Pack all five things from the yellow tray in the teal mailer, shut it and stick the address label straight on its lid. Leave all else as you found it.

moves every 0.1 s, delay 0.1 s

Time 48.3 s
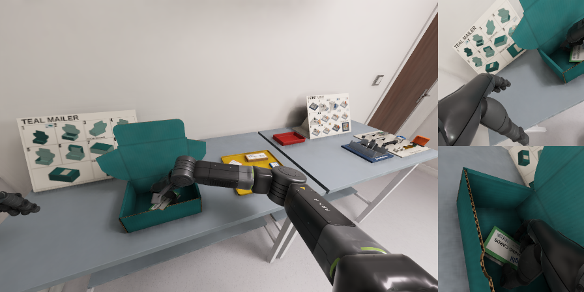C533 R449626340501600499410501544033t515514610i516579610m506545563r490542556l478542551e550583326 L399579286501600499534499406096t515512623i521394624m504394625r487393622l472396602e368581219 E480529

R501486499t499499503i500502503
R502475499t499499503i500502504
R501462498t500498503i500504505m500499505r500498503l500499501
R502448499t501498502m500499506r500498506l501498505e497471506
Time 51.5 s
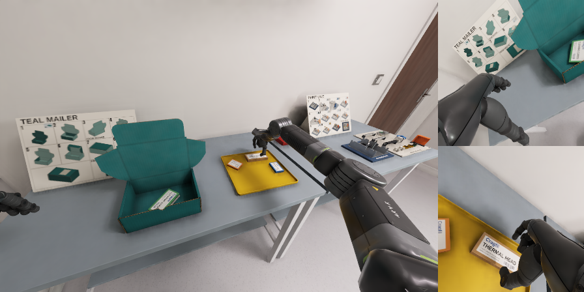C533 R553615415499600498477502597040t515509616i515584617m506544574r490540566l479539559e589571319 L399578285501600499534499406096t515512623i521394624m504394625r487393622l472396602e368581219 E480529

R497505498
R496512497501501500500
R496517497500501499500
R497517498
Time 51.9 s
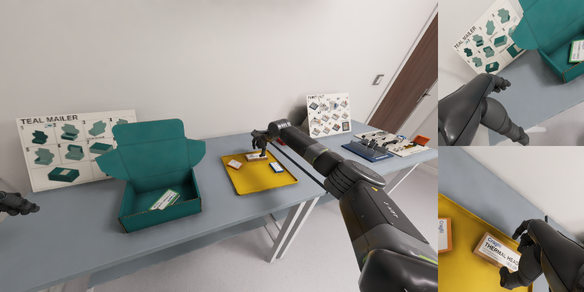C533 R553617415499600498477501597040t515509616i515584617m506544574r490540566l479539559e589572318 L399578286501600499534499406096t515512623i521394624m504394625r487393622l472396602e368581219 E480529

R498515499499500500500
R499511499
R500505499
hold
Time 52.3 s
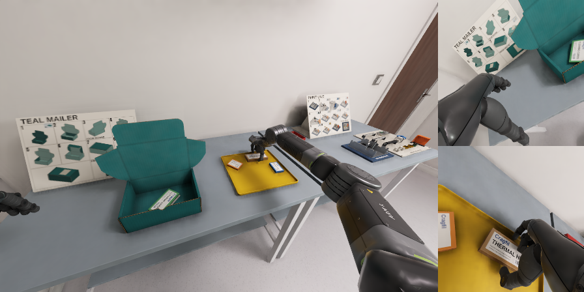C533 R552624415500600497478503597040t515509616i515584617m506544574r490540566l479539559e588575318 L399578285501600499534499406096t515512623i521394624m504394625r487393622l472396602e368581219 E480529

hold
hold
hold
R500502499t500502497i500497496
R500504499t501505493i500495493
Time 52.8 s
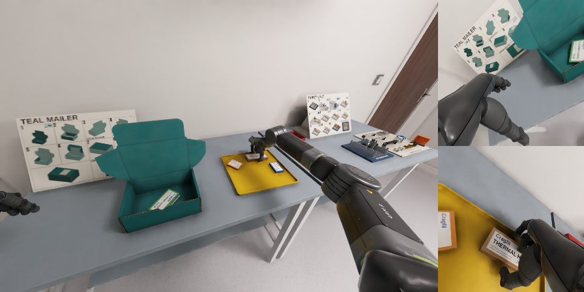C533 R552624415500600497478502597040t515509616i515584617m506544574r490540566l479539559e588575318 L399578285501600499534499406096t515512623i521394624m504394625r487393622l472396602e368581219 E480529

R500505499t501505493i500496493
R500503499t501504494i501496494
Rt501504496i501496497
Rt500503499i500496499
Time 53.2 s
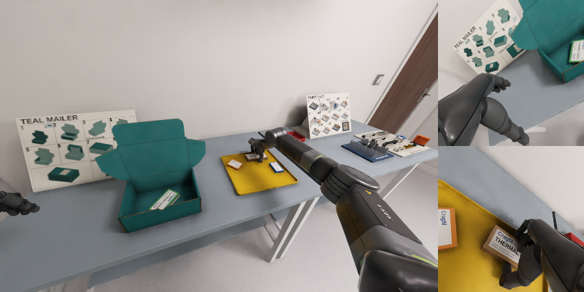C533 R552626414500600497478503597031t516515608i516578608m506544574r490540566l479539559e588576318 L399578285501600499534499406096t515512623i521394624m504394625r487393622l472396602e368581219 E480529

Rt500503500i500498500m500500499
R499499499t500506500i501494499m500500497r500500497l500501498
R499498499t500510499i501491498l501500497
R499497499m500500497r500500497l501500497
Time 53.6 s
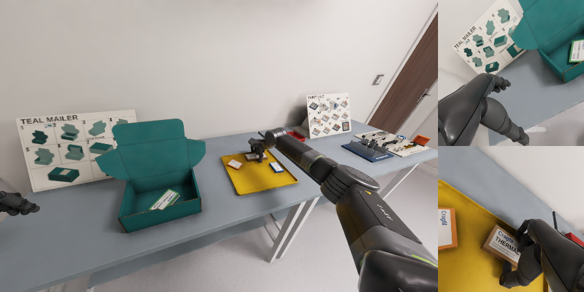C533 R552627414500600497478502597029t516517608i516577608m506544572r490540564l479539558e588576318 L399578285501600499534499406096t515512623i521394624m504394625r487393622l472396602e368581219 E480529

R500495499t501510498i502490497m500500497r500500497l501500498
R500492499t501509497m500500497l500500498
R500487499m500500497r500500497l500500498
R500484499m500500497l500501498
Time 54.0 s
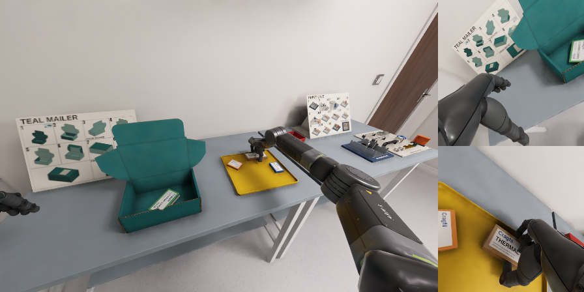C533 R551625414500600497478502597028t516517607i517577608m506544568r490540561l479539555e588576318 L399578285501600499534499406096t515512623i521394624m504394625r487393622l472396602e368581219 E480529

R501479499m500500497r500501497l500501498
R501476499
R501476498i501490497m500500497r500501498l500501498
R500480498
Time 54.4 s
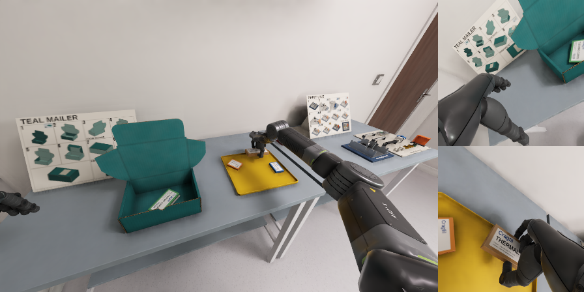C533 R552617414500600498478502597028t516518607i517577608m506544565r490541558l478540553e588573318 L399578285501600499534499406096t515512623i521394624m504394625r487393622l472396602e368581219 E480529

R500487499
R500494499m500501499r500501499l500501499
hold
hold
R492489491500497500500r500502499e505494498
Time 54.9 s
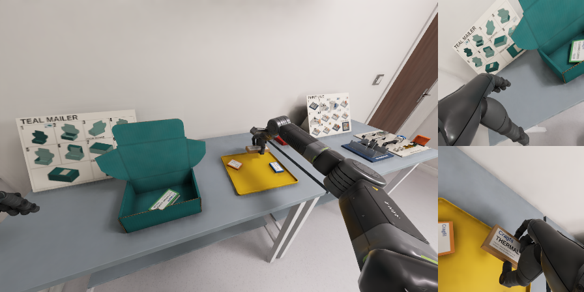C533 R552613414500600497478502597028t516518607i516577608m506545563r490542556l478542551e588571319 L399578285501600499534499406096t515512623i521394624m504394625r487393622l472396602e368581219 E480529

R483479481501494500500e511491496
R474472471501491500500
R469474464501490500500
R464478459500489500500
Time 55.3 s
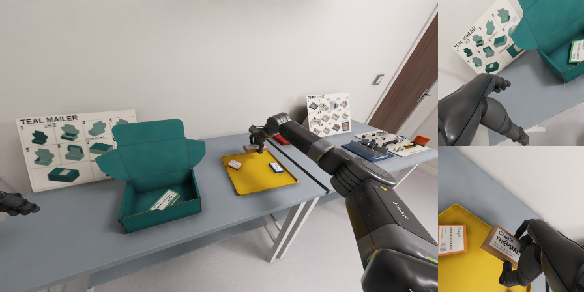C533 R546607408500600498471502596028t516518607i516577608m506545563r490543555l478542551e592569317 L399579285501600499534499406096t515512623i521394624m504394625r487393622l472396602e368581218 E480529

R461484456500489500500
R461490456499489500500
R460494456499489501500
R460495456499489501500e502497499
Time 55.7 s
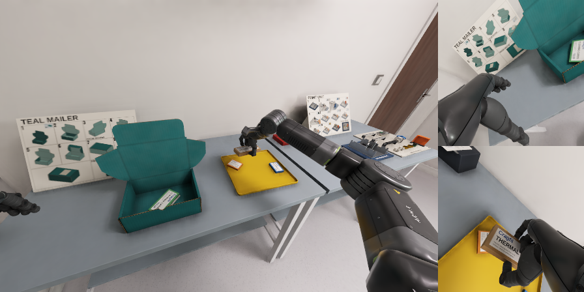C533 R531601391501600499457501590028t516518607i516577608m506545563r490544555l478542551e597568314 L398579286501600499534499406096t515512623i521394624m504394625r487393622l472396602e368581219 E480529

R461495456499490500500e499497501
R460493455500490500500
R458493453500489500500
R459493454499489500500
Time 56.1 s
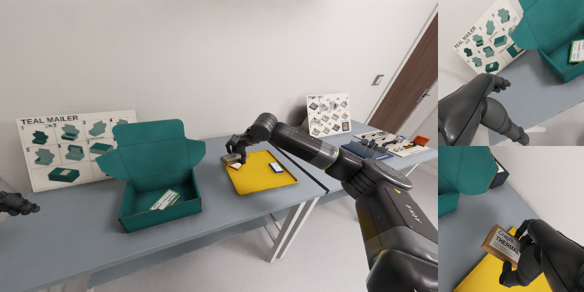C533 R515599374500600499444501583028t516518607i516577608m506545563r490544555l478542551e596568315 L398579286501600499534499406096t515512623i521394624m504394625r487393622l472396602e368581219 E480529

R458494453499489500500
R459494454499489500500
R458495454500489500500e476498513
R457495457500489501500e471497514
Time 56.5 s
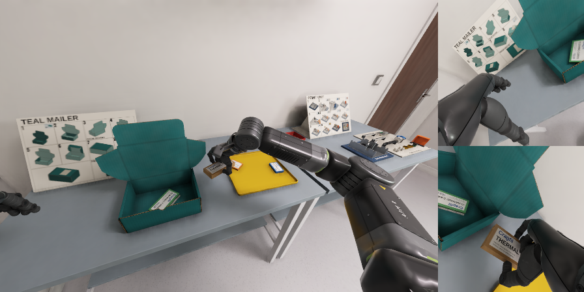C533 R500597357501600499434501575028t517518607i516577608m506545563r490544555l478542551e590569319 L399579286501600499534499406096t515512623i521394624m504394625r487393622l472396602e368581219 E480529

R454496459500489500500e465499515
R450497468499488500500e457500516
R447498478499488500500e453500514
R444499492499488501500e449500512
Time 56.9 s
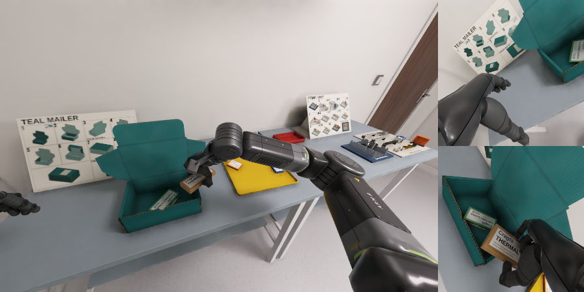C533 R479596339501600499422502562028t517518607i516577608m506545563r490544555l478542551e576568325 L399579286501600499534499406096t515512623i521394624m504394625r487393622l472396602e368581219 E480529

R444499503500489501500
R448506508500489501500
R455514509501491501500
R470526507501494501500
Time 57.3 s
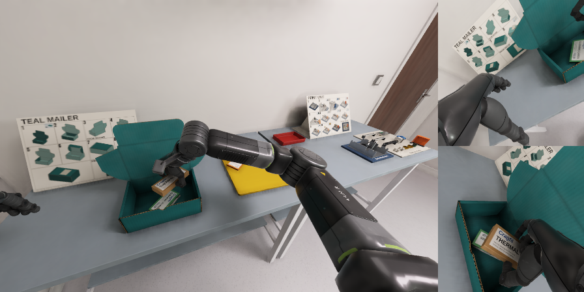C533 R457597338502600498413502548028t517518607i516577608m506545563r490544555l478542551e556568328 L399579286501600499534499406096t515512623i521394624m504394625r487393622l472396602e368581219 E480529

R485536504
R497541502
R501540500
R502533500e503515497
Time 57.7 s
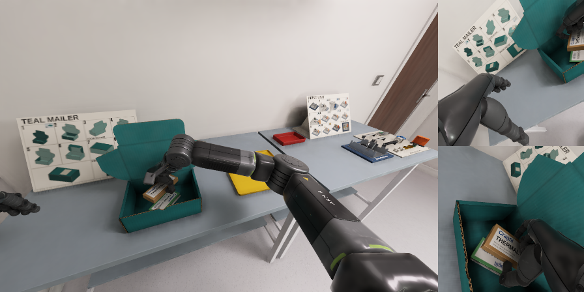C533 R449608340501600498410502544028t517518607i516577608m506545563r490544555l478542551e549575327 L399579286501600499534499406096t515512623i521394624m504394625r487393622l472396602e368581219 E480529

R502525499
R502518499
R502513499
R501506499
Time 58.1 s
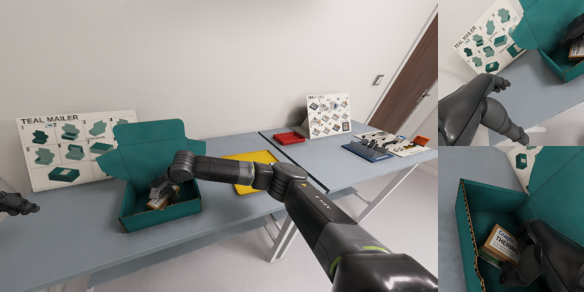C533 R449622340501600499410501544028t517518607i516577608m506545563r490544555l478542551e550581326 L399579286501600499534499406096t515512623i521394624m504394625r487393622l472396602e368581219 E480529

R501501499
R501499499
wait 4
R502498500
hold
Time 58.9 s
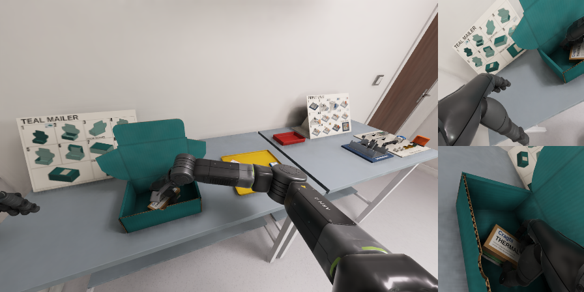C533 R449624340501600499410501544028t516518607i516577608m506545563r490544555l478542551e550582326 L399579286501600499534499406096t515512623i521394624m504394625r487393622l472396602e368581219 E480529

R502498500
hold
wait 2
R501496500t500504499i501495498
R501493500t500501500i500499500
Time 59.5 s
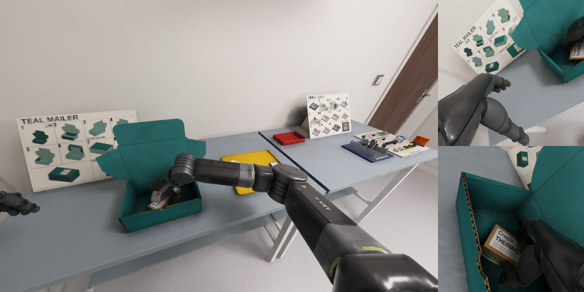C533 R449624340501600499410501544028t516518607i516577608m506545563r490544555l478542551e551582326 L399579286501600499534499406096t515512623i521394624m504394625r487393622l472396602e368581219 E480529

R501490500t500499500i500501500
R501486499t500498500i500501500
R500475500t499498501i499502502
R501461500t499497503i499502504
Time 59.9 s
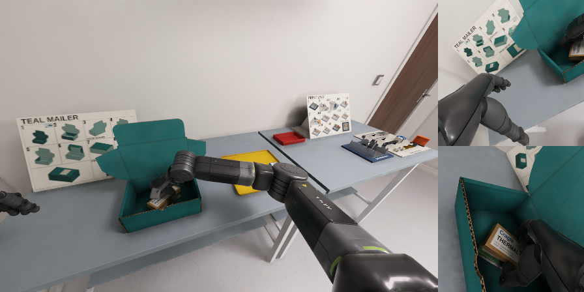C533 R449621340501600499410501544031t517516607i516579608m506545563r490544555l478542551e550580326 L399579286501600499534499406096t515512623i521394624m504394625r487393622l472396602e368581219 E480529

R505449500t499493510i499507512m500499504r500498504l500499503
R513444500500503500500t500490514i500508513m500499506e505469505
R532456500500513499500t499492510m500500506r500498507l501498506
R551474500500523500500m500500506r500500504l501499503
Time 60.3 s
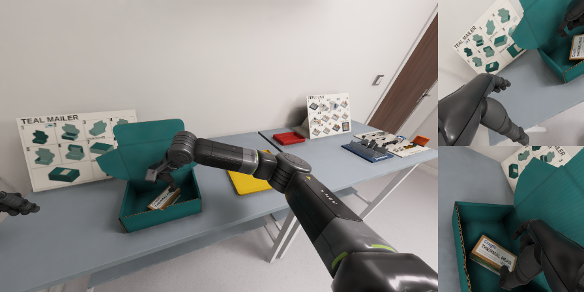C533 R451602340501600499411501545042t516508618i515587620m506544566r490542558l478541553e551571328 L399579286501600499534499406096t515512623i521394624m504394625r487393622l472396602e368581219 E480529

R564490500500528500500t500500501m500500505r500500504l500500503
R569496501499530500500m500500504l500500502
R569498502499530500500r500500502
R569499506500530499500e547495487
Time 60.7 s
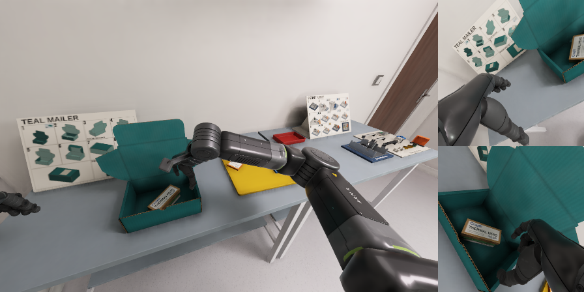C533 R473595341500600499432501573046t515505623i515589623m506544573r490541564l478540557e568568327 L399579286501600499534499406096t515512623i521394624m504394625r487393622l472396602e368581219 E480529

R564500516500531499500t499500500r500499501l500500501e542494486
R557502527500532499500
R546506542499532500500r500499501
R537508554499532500500l501499501
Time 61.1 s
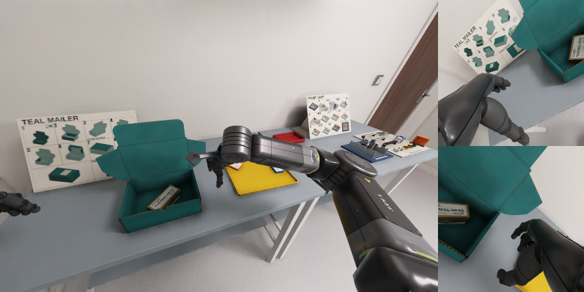C533 R495595346499600499463501593046t515505623i515589623m506544574r490541565l478540559e584566322 L398579286501600499534499406096t515512623i521394624m504394625r487393622l472396602e368581219 E480529

R530509561500531499500
R525511562500529499500
R523512564501527499500e482500508
R523514564501525499500
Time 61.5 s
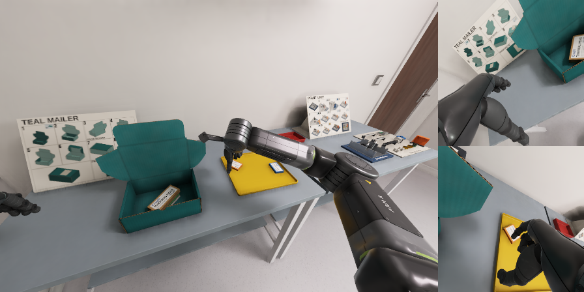C533 R511599372499600498511502599046t515505623i515589623m506544574r490540566l479539560e583568322 L398579286501600499534499406096t515512623i521394624m504394625r487393622l472396602e368581219 E480529

R522516557501526500500
R519520546501527500500
R513526531501522500500
R507529518501514499500
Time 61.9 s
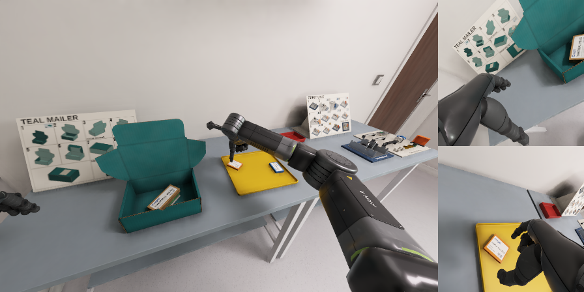C533 R520606395498600498546502589046t515505623i515589623m506544574r490540566l479539560e573568325 L399579286501600499534499406096t515512623i521394624m504394625r487393622l472396602e368581219 E480529

R503521507501506499500
hold
R501500500
hold
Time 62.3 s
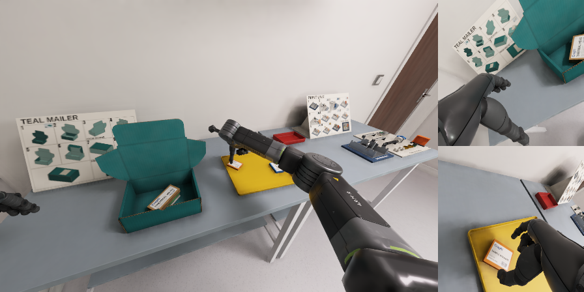C533 R522614400499600499557502582046t515505623i515589623m506544574r490540566l479539560e569571326 L399579285501600499534499406096t515512623i521394624m504394625r487393622l472396602e368581219 E480529

hold
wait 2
R499499499
hold
R500499499
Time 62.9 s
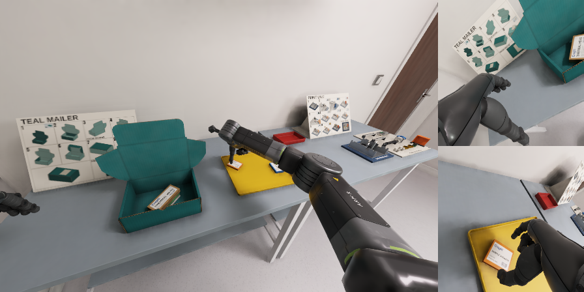C533 R522614400499600499557501582046t515505623i515589623m506544574r490540566l479539560e568572326 L399579286501600499534499406096t515512623i521394624m504394625r487393622l472396602e368581219 E480529

hold
hold
R501506499
R501513499500501501500
R502518499
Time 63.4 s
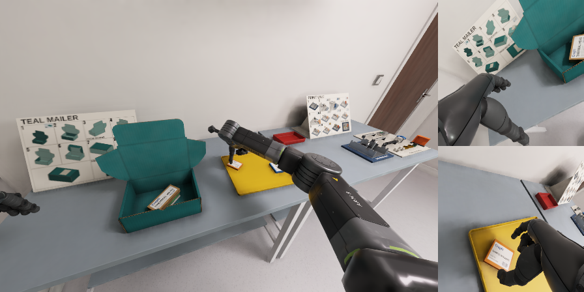C533 R522615400499600499557501582046t515505623i515589623m506544574r490540566l479539560e568572326 L399579286501600499534499406096t515512623i521394624m504394625r487393622l472396602e368581219 E480529

R502517500e501505499
R501515499499500501500
R500511498
R500506498
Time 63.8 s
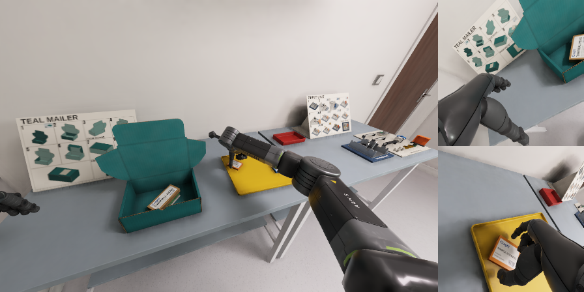C533 R522622400498600499557502582046t515505623i515589623m506544574r490540566l479539560e569574325 L399579285501600499534499406096t515512623i521394624m504394625r487393622l472396602e368581219 E480529

hold
hold
hold
R501503500t501503496i500495493
R501506500t501504493i500495492
